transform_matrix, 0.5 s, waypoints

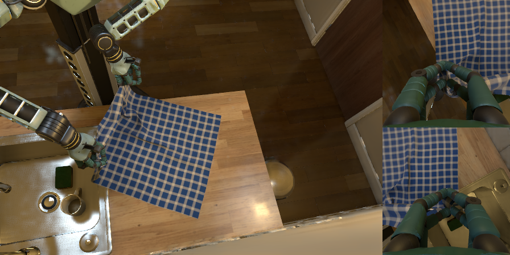R 442 -445 1095, 41 12 -91, 28 -96 0, 0, tips 19 -3 131, 19 6 133, -19 13 127, -19 1 123. L 340 -134 1094, 41 13 -90, 28 -96 -1, 0, tips 19 3 130, 19 -5 133, -19 -7 127, -19 8 127. Camera 764 -554 2048, -13 38 -92, 82 56 11
right matrix: 0.869 0.283 0.406 0.442 0.255 -0.959 0.123 -0.445 0.425 -0.003 -0.905 1.095; gripper: 0.000; thumb: 0.019 -0.003 0.131; index: 0.019 0.006 0.133; middle: -0.019 0.013 0.127; ring: -0.019 0.001 0.123
left matrix: 0.868 0.284 0.407 0.340 0.254 -0.959 0.128 -0.134 0.426 -0.008 -0.905 1.094; gripper: 0.000; thumb: 0.019 0.003 0.130; index: 0.019 -0.005 0.133; middle: -0.019 -0.007 0.127; ring: -0.019 0.008 0.127

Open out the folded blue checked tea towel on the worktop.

right matrix: 0.791 0.171 0.588 0.545 0.140 -0.985 0.098 -0.418 0.596 0.005 -0.803 0.996; thumb: 0.019 0.029 0.108; index: 0.019 -0.040 0.092; middle: -0.019 -0.012 0.112; ring: -0.019 0.020 0.108
left matrix: 0.789 0.174 0.589 0.425 0.140 -0.985 0.103 -0.107 0.598 0.001 -0.802 0.996; thumb: 0.019 -0.024 0.110; index: 0.019 0.039 0.094; middle: -0.019 0.023 0.105; ring: -0.019 -0.022 0.105
